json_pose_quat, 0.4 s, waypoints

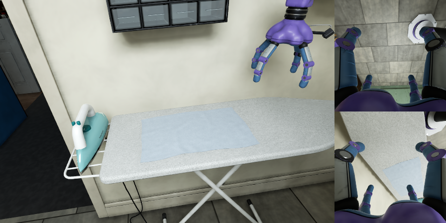R 511 -559 1075, 7 5 -100, 38 92 7, 180, tips 0 -100 179, 100 0 179, 0 100 179, -100 0 179. L 444 406 1080, 0 0 -100, 0 -100 0, 195, tips 0 110 179, 110 0 179, 0 -110 179, -110 0 179. Camera 360 209 1357, 58 -63 -52, -76 -65 -7
{"right": {"position": [0.511, -0.559, 1.075], "rotation": [0.028, 0.193, 0.980, 0.029], "gripper": 0.180, "thumb": [0.000, -0.100, 0.179], "index": [0.100, 0.000, 0.179], "middle": [0.000, 0.100, 0.179], "ring": [-0.100, 0.000, 0.179]}, "left": {"position": [0.444, 0.406, 1.080], "rotation": [0.000, 1.000, 0.000, 0.000], "gripper": 0.195, "thumb": [0.000, 0.110, 0.179], "index": [0.110, 0.000, 0.179], "middle": [0.000, -0.110, 0.179], "ring": [-0.110, 0.000, 0.179]}}

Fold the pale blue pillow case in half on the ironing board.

{"right": {"position": [0.562, -0.542, 1.055], "rotation": [0.150, 0.071, 0.978, 0.126], "gripper": 0.157, "thumb": [0.000, -0.091, 0.179], "index": [0.084, 0.000, 0.179], "middle": [0.000, 0.084, 0.179], "ring": [-0.084, 0.000, 0.179]}}
